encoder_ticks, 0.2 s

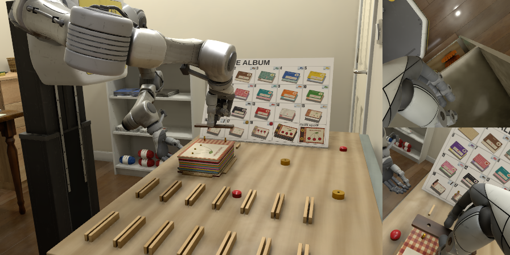R joints 66 48 -75 122 88 -49 -5, 468 -2 949, -18 1 -98, -1 100 1, 6, tips 17 36 122, 18 67 124, 7 49 68, -11 46 60. L joints -14 51 -75 128 -36 -70 -92, 275 232 752, 94 0 -34, 34 1 94, 14, tips 16 -36 134, 25 -66 136, 6 -66 135, -11 -67 131. Torso joints 773. Base. Camera 778 -937 1198, -36 90 -25, 93 37 -4
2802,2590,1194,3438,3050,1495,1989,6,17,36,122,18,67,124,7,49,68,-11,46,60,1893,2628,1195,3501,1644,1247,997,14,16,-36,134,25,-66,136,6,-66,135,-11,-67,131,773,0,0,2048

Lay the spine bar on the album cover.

2778,2583,1184,3425,3022,1511,1995,0,18,43,120,20,60,121,7,48,68,-11,46,61,1893,2628,1195,3501,1644,1247,997,14,16,-36,134,25,-66,136,6,-66,135,-11,-67,132,773,0,0,2048
